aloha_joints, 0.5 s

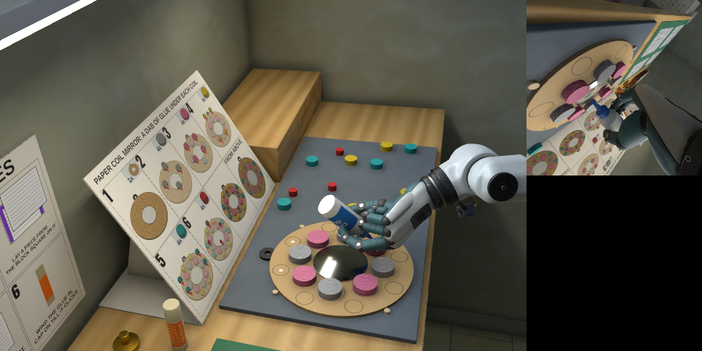R joints -24 19 116 32 -25 -121, 417 -299 93, 92 -35 -19, 25 87 -42, 29, tips 15 23 124, 23 66 125, 7 67 125, -10 42 56, -22 42 51. Torso joints 435. Base. Camera 465 486 684, 10 -84 -53, -99 -8 -7
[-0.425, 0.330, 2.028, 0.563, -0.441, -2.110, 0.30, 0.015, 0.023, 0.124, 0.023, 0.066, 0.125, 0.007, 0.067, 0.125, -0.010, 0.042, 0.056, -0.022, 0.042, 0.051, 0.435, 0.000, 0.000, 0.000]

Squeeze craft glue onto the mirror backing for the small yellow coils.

[-0.556, 0.286, 2.053, 0.580, -0.342, -2.197, 0.15, 0.015, 0.043, 0.119, 0.022, 0.056, 0.123, 0.006, 0.058, 0.122, -0.010, 0.042, 0.056, -0.021, 0.041, 0.052, 0.435, 0.000, 0.000, 0.000]
